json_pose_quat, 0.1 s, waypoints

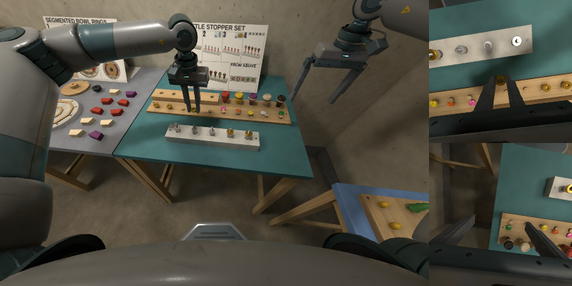R 567 -356 149, 0 1 -100, 13 99 1, 128. L 593 82 79, 1 0 -100, 13 99 0, 26. Base. Camera 129 -1 469, 59 0 -80, 0 -100 0
{"right": {"position": [0.567, -0.356, 0.149], "rotation": [0.002, 0.063, 0.998, 0.003], "gripper": 0.128}, "left": {"position": [0.593, 0.082, 0.079], "rotation": [0.006, 0.067, 0.998, 0.001], "gripper": 0.026}, "base": [0.000, 0.000, 0.000]}

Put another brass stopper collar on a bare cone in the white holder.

{"right": {"position": [0.567, -0.356, 0.148]}, "left": {"position": [0.508, 0.017, 0.099], "rotation": [-0.002, 0.064, 0.998, 0.001], "gripper": 0.000}}
